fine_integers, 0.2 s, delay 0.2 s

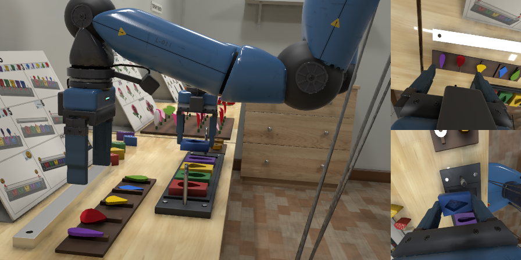R 381 -228 783, 1 0 -100, -100 -1 -1, 70. L 495 214 825, 0 0 -100, 0 -100 0, 94. Camera 264 846 1016, 11 -98 -19, -99 -12 5
38102,-22818,78290,-22308,22069,-62,6968,49464,21447,82491,-31413,2,4,9400

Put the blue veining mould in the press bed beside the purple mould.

35997,-22707,76773,-22244,22195,38,6368,49502,21464,82462,-31413,1,3,9400
